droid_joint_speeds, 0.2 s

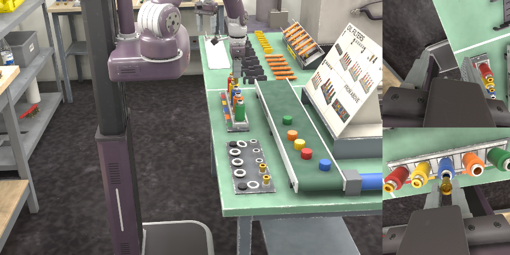R joints -49 40 32 79 1 29 49, 338 130 1027, -1 -1 -100, -1 -100 1, 21. L joints 57 27 15 116 -1 22 1, 245 477 1110, 0 1 -100, 84 -54 0, 57. Torso joints 912. Base. Camera 118 -1517 1683, 2 88 -47, 100 -4 -4

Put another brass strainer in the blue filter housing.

[0.00, 0.23, 0.04, -0.13, 0.00, -0.14, -0.01, 1.00, 0.00, 0.00, 0.00, 0.00, 0.00, 0.00, 0.00, 0.40, 0.000, 0.000, 0.000, 0.00]
